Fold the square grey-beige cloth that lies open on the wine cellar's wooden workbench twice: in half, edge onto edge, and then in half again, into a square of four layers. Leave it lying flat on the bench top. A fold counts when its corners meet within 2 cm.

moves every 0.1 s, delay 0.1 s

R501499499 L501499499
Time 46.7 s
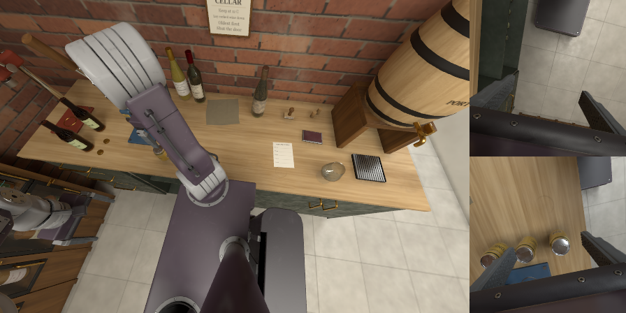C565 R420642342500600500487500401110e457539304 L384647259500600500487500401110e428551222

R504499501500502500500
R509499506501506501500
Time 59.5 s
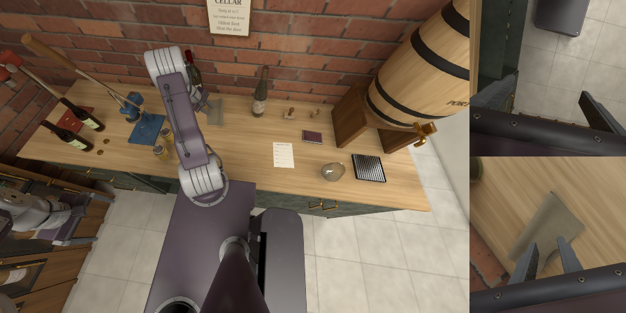C565 R463675403528593525450536421033e458566342 L384647259500600500487500401110e428551222

R511498483486473508500
R510499483486474508500
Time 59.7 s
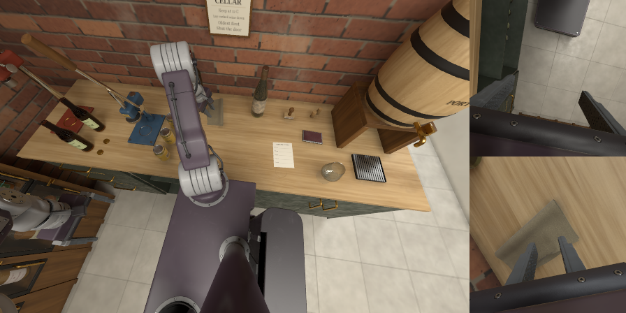C565 R465675399518596519465525410037e463564342 L384647259500600500487500401110e428551222

R509500484486476508503
R507500487489479507500
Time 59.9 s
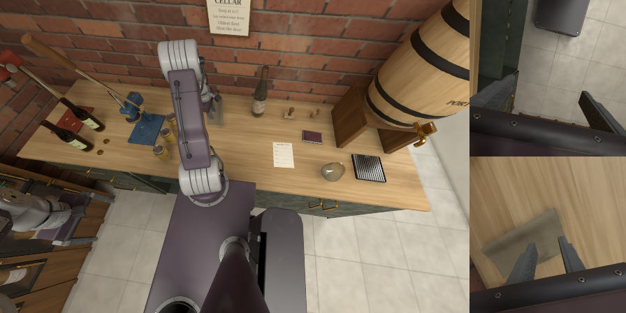C565 R467675396510599512482514403037e467563342 L384647259500600500487500401110e428551222

R506500489492484505500
R503499493495491503500
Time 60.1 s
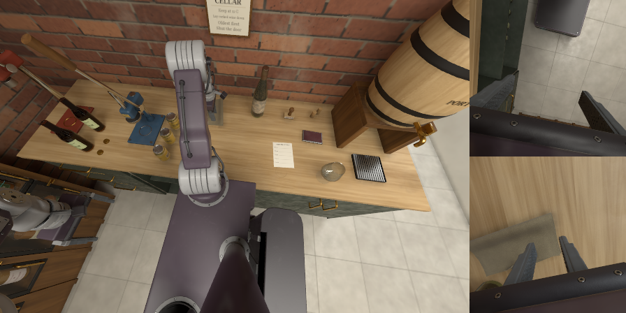C565 R469675393503600505497505400040e470563343 L384647259500600500487500401110e428551222

R501499497
hold
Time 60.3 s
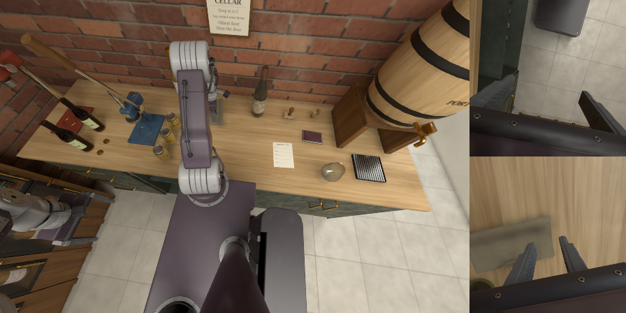C565 R470675392500600501504501400040e472564343 L384647259500600500487500401110e428551222

hold
hold
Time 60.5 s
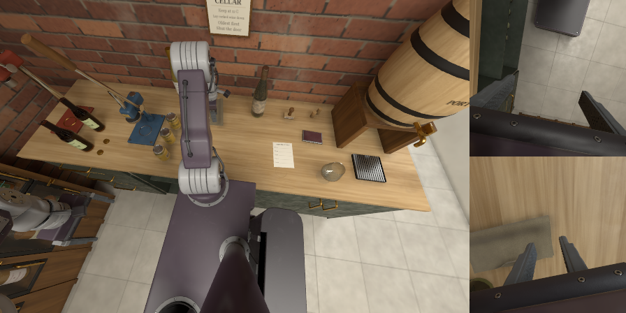C565 R470675392500600500505500400040e472564343 L384647259500600500487500401110e428551222

hold
hold
R500500499
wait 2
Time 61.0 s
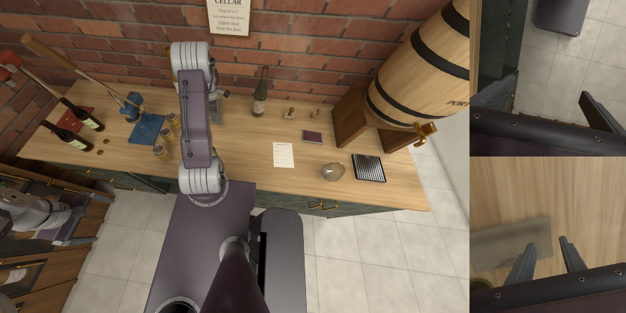C565 R470675392500600500505500400040e472564344 L384647259500600500487500401110e428551222

hold
R499511498500499500500
R497524497
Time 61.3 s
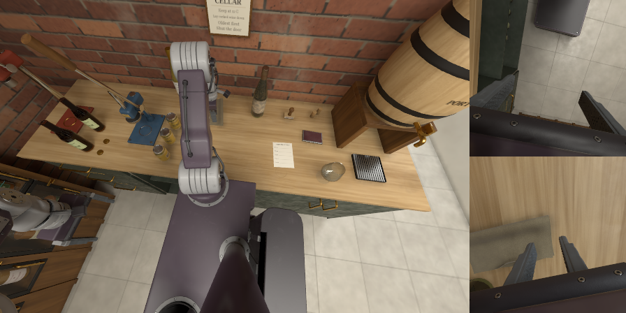C565 R470675392500600500505500400040e472564344 L384647259500600500487500401110e428551222

R497530497
R498528498
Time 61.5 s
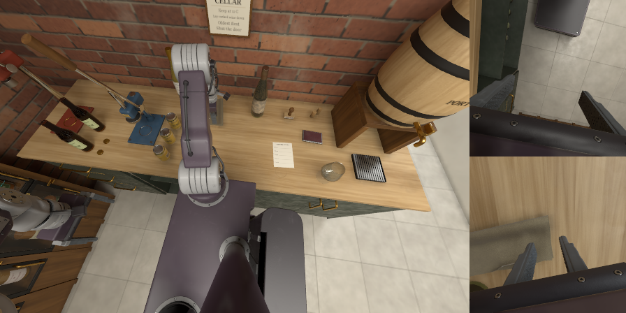C565 R469680392500600500506500400040e471567346 L384647259500600500487500401110e428551222

R499520498
R500511498
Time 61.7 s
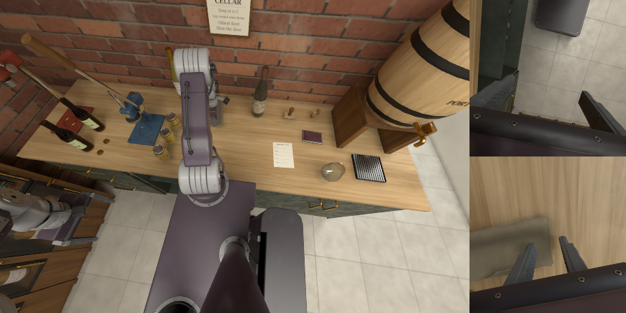C565 R469687391500600500506500400040e471571348 L384647259500600500487500401110e428551222

R501505498
R501503499500500501489
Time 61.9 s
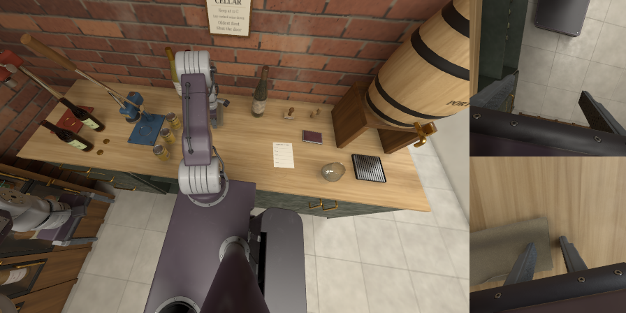C565 R468690391500600500506500400040e471573349 L384647259500600500487500401110e428551221

R500501499
R500501498500500500479
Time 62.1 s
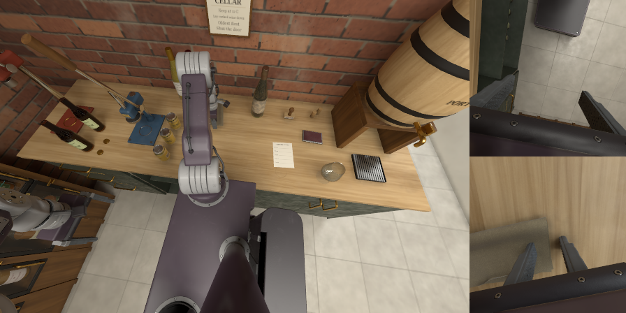C565 R469690391500600500506500400040e471573349 L384647259500600500487500401110e428551222

R501501497
R501501496499500500490
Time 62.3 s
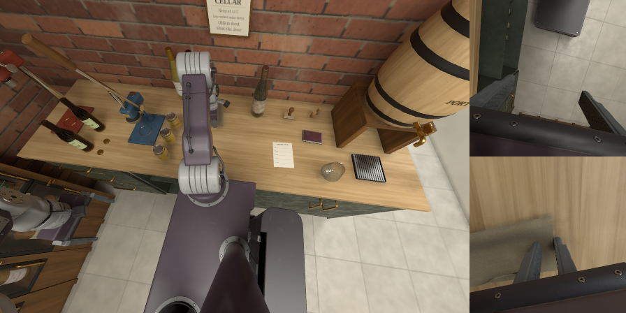C565 R468690391500600501506501400019e471573349 L384647259500600500487500401110e428551222

R500501496
R500501496499500500495
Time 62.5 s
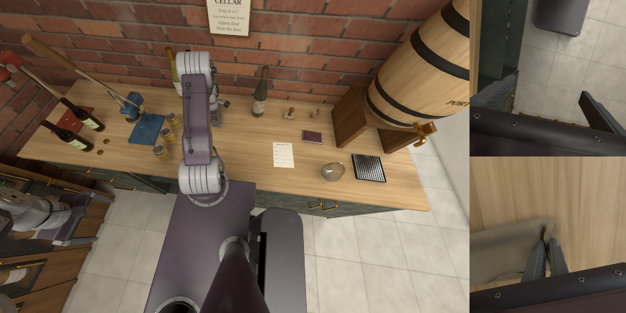C565 R469690391500600501506501400009e471573349 L384647259500600500487500401110e428551222

R500501495
hold
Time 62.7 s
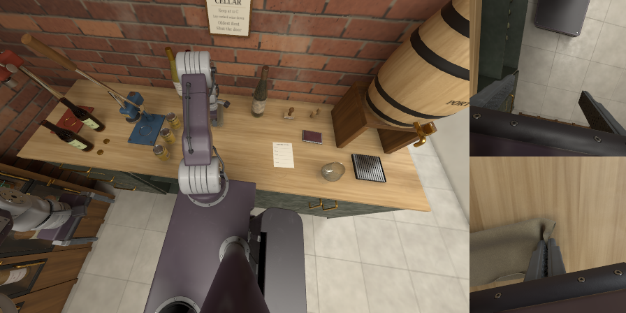C565 R469690390500600500506500400004e471573349 L384647259500600500487500401110e428551222

hold
hold
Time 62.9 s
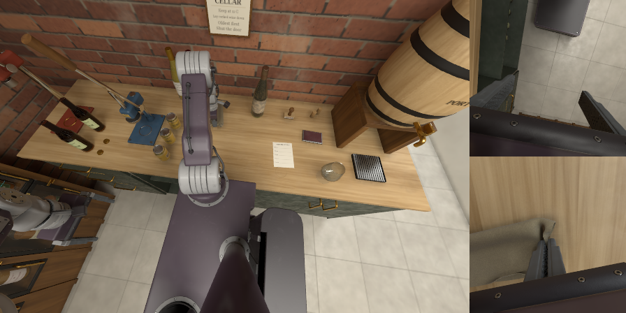C565 R469690390500600500506500400004e471573349 L384647259500600500487500401110e428551222

R500497496
R501494493
R501493484498500500500
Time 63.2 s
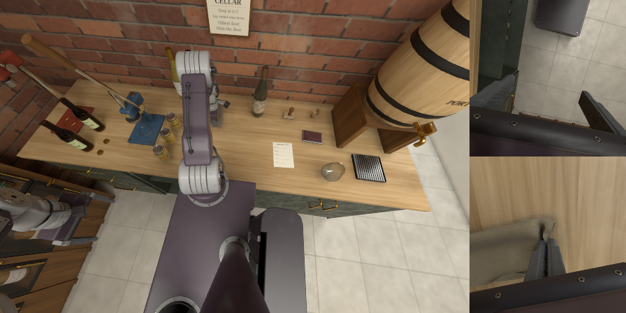C565 R469690389500600500506500400004e471572349 L384647259500600500487500401110e428551222

R502493473496500500500
R502495461494500500500
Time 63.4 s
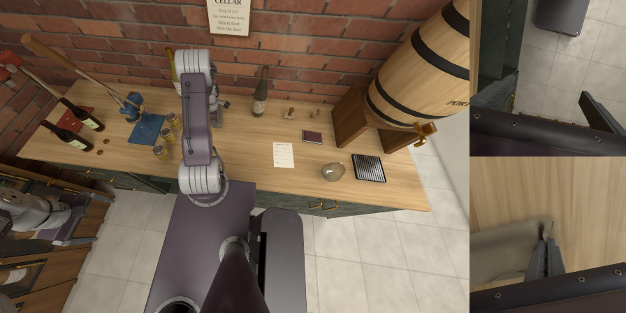C565 R469689387500600499506499400004e471570347 L384647259500600500487500401110e428551221

R502496453493500499500
R503498450492500499500
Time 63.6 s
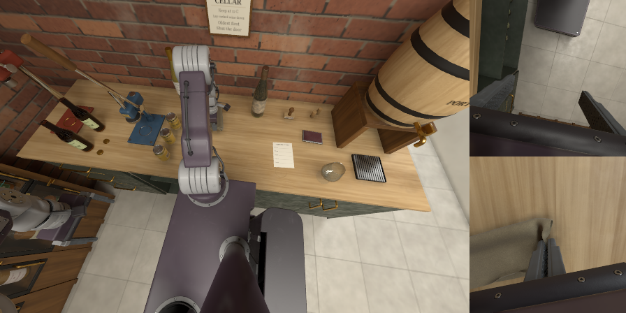C565 R469688379500600496506496400004e472567345 L384647259500600500487500401110e428551222

R503498449491500500500
R503499449491500500500
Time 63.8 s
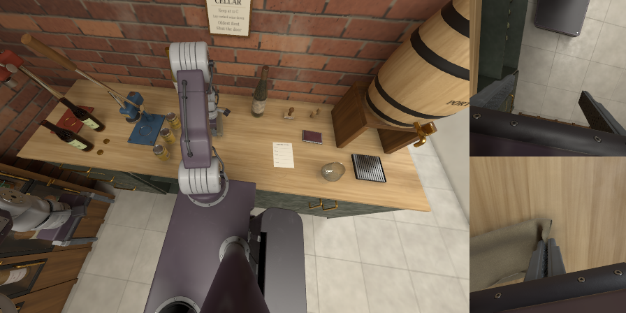C565 R470687369501600491506491401004e471564343 L384647259500600500487500401110e428551222

R502499451491500499500
R502500461493500499500
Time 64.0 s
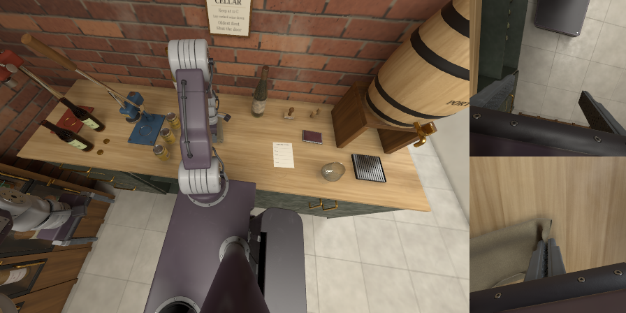C565 R470687359501599485506485401004e472562342 L384647259500600500487500401110e428551222

R501500473495500500500
R501499486
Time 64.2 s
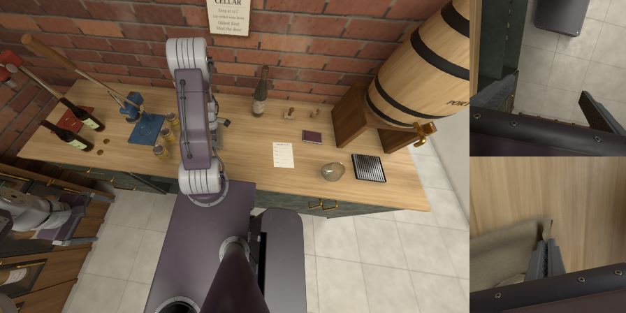C565 R471687350501598480506480402004e471561341 L384647259500600500487500401110e428551222

R501499495
hold
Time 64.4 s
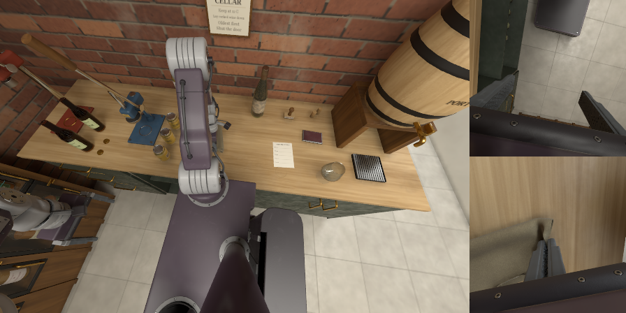C565 R471687347501597478506478403004e472560341 L384647259500600500487500401110e428551222

hold
hold
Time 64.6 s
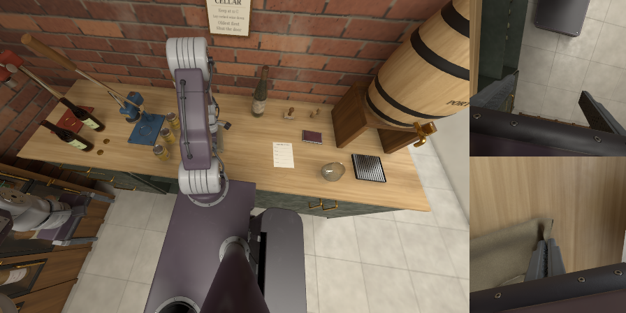C565 R471687347501597477506477403004e472561341 L384647259500600500487500401110e428551222

R499494501494502500500
R498489504488504499500
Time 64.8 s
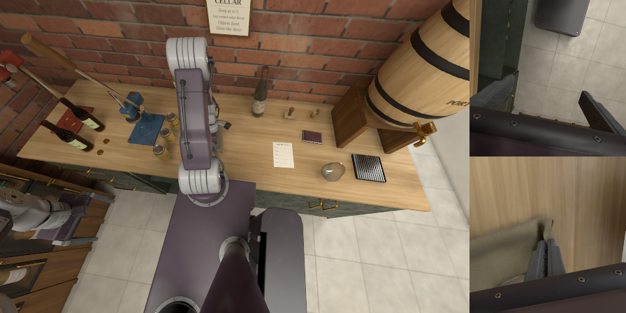C565 R471687347501597477505477403004e472561341 L384647259500600500487500401110e428551222

R498487509486504499500
R498487514486504500500
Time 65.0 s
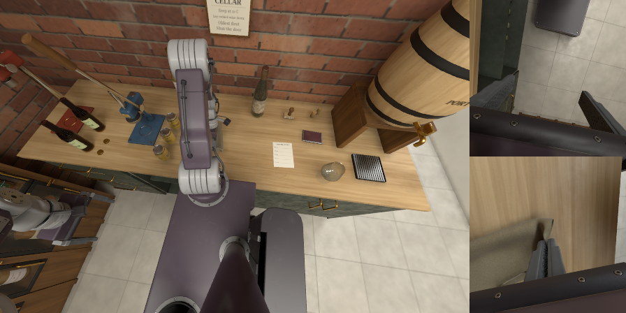C565 R471684348501594467502467406004e472562342 L384647259500600500487500401110e428551222

R498488520486504501500
R498490525488504501500
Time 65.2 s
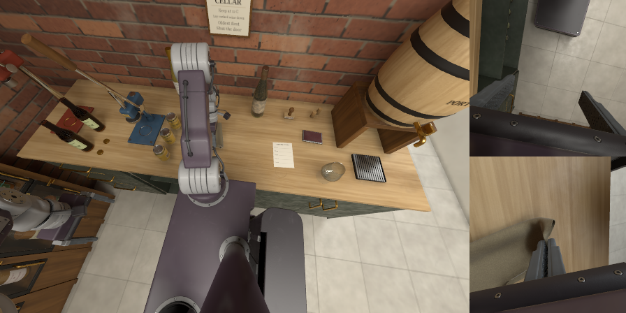C565 R470682352500591458499458409004e472565344 L384647259500600500487500401110e428551222

R497493531491504500500
R497497536494504500500
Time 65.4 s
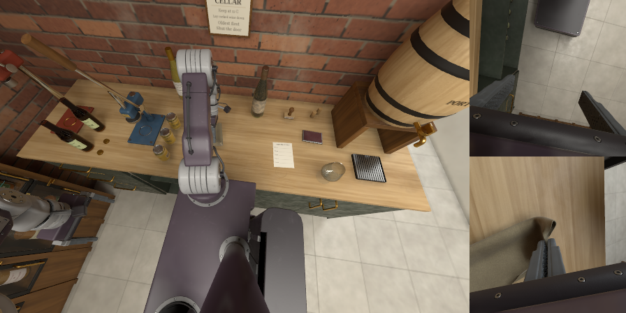C565 R469680358498587450497450413004e472571348 L384647259500600500487500401110e428551222

R496501542497503500500
R496505546500503500500
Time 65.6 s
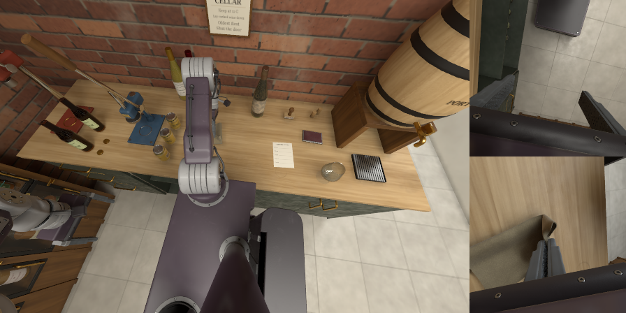C565 R469679366497585447495447415004e472579352 L384647259500600500487500401110e428551222

R496508543502502500500
R497511537504501500500
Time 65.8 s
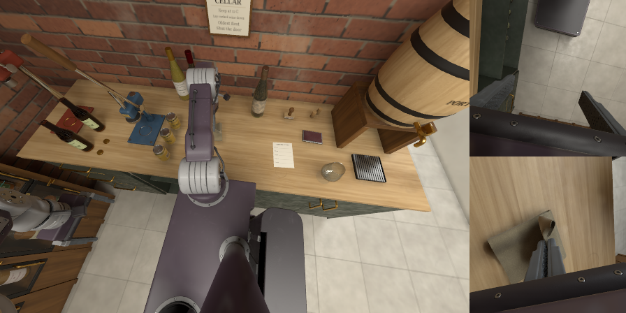C565 R468680376496585447493447416004e472589355 L384647259500600500487500401110e428551221

R497512528507501500490
R498511520509501500514
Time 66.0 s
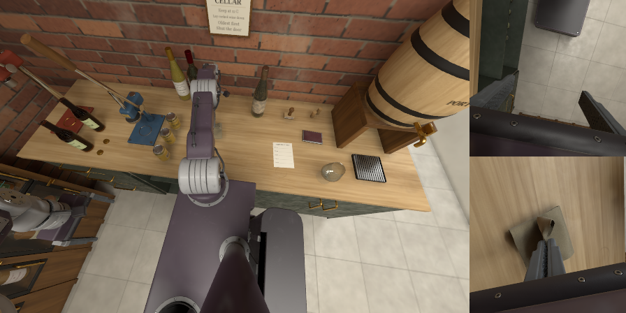C565 R467683383496586449493449414004e472601357 L384647258500600500487500401110e428551221

R499506512511500499500
R500501505513500499540
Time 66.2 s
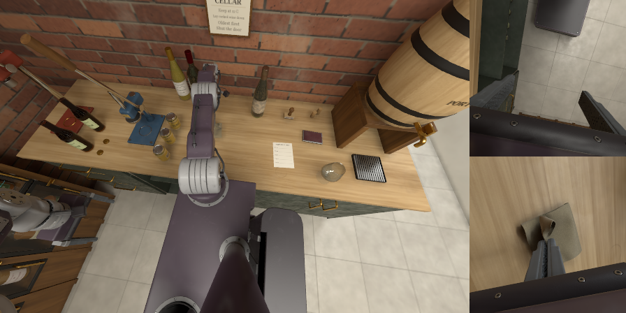C565 R466685387496589455492455411006e472604357 L384647258500600500487500401110e428551221

R500497500514500499500
R501496499514500499500
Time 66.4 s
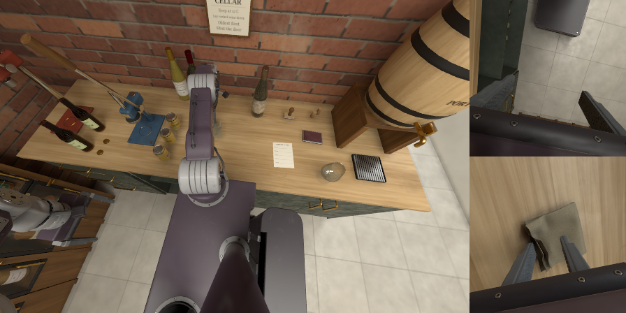C565 R466686388497593464492464407044e472595356 L384647258500600500487500401110e428551221

R501497498510500499500
hold
